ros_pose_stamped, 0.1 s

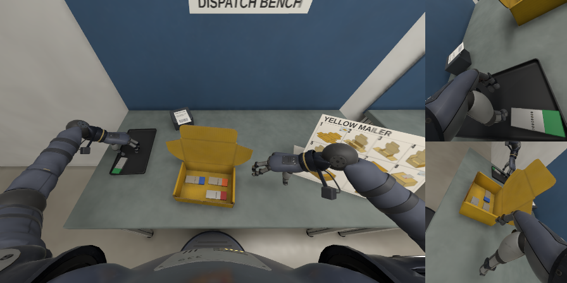R 353 -216 144, 3 7 -100, 35 94 7, 96, tips 16 -12 123, 24 104 125, 6 106 125, -10 40 66, -21 39 60. L 539 427 44, 0 0 -100, -37 93 0, 49, tips 16 -15 124, 23 -79 125, 6 -79 125, -10 -41 65, -21 -39 59. Base. Head 0 52. Camera 126 0 648, 62 0 -78, 0 -100 0
right_pose: {position: {x: 0.3530, y: -0.2162, z: 0.1440}, orientation: {x: 0.176, y: 0.984, z: 0.035, w: 0.006}}
right_gripper: {position: 0.0960}
right_thumb: {thumb_x: 0.0155, thumb_y: -0.0120, thumb_z: 0.1228}
right_index: {index_x: 0.0238, index_y: 0.1042, index_z: 0.1248}
right_middle: {middle_x: 0.0061, middle_y: 0.1065, middle_z: 0.1251}
right_ring: {ring_x: -0.0101, ring_y: 0.0403, ring_z: 0.0664}
right_little: {little_x: -0.0214, little_y: 0.0392, little_z: 0.0599}
left_pose: {position: {x: 0.5389, y: 0.4271, z: 0.0439}, orientation: {x: -0.187, y: 0.982, z: 0.002, w: 0.001}}
left_gripper: {position: 0.0491}
left_thumb: {thumb_x: 0.0155, thumb_y: -0.0150, thumb_z: 0.1243}
left_index: {index_x: 0.0231, index_y: -0.0788, index_z: 0.1254}
left_middle: {middle_x: 0.0058, middle_y: -0.0793, middle_z: 0.1252}
left_ring: {ring_x: -0.0098, ring_y: -0.0407, ring_z: 0.0655}
left_little: {little_x: -0.0214, little_y: -0.0386, little_z: 0.0593}
base: {forward: 0.0000, left: 0.0000, turn_left: 0.000}
head: {pan: -0.001, tilt: 0.899}

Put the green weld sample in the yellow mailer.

right_pose: {position: {x: 0.3531, y: -0.2162, z: 0.1440}, orientation: {x: 0.176, y: 0.984, z: 0.035, w: 0.006}}
right_thumb: {thumb_x: 0.0156, thumb_y: -0.0114, thumb_z: 0.1231}
right_index: {index_x: 0.0234, index_y: 0.1053, index_z: 0.1245}
right_middle: {middle_x: 0.0068, middle_y: 0.1060, middle_z: 0.1255}
right_ring: {ring_x: -0.0102, ring_y: 0.0405, ring_z: 0.0663}
right_little: {little_x: -0.0206, little_y: 0.0386, little_z: 0.0605}
left_pose: {position: {x: 0.5250, y: 0.4360, z: 0.0538}, orientation: {x: -0.113, y: 0.994, z: -0.003, w: 0.000}}
left_gripper: {position: 0.0488}
left_thumb: {thumb_x: 0.0157, thumb_y: -0.0149, thumb_z: 0.1243}
left_index: {index_x: 0.0241, index_y: -0.0788, index_z: 0.1254}
left_middle: {middle_x: 0.0066, middle_y: -0.0793, middle_z: 0.1252}
left_ring: {ring_x: -0.0098, ring_y: -0.0408, ring_z: 0.0651}
left_little: {little_x: -0.0205, little_y: -0.0387, little_z: 0.0590}
base: {forward: 0.0001, left: 0.0000, turn_left: 0.000}
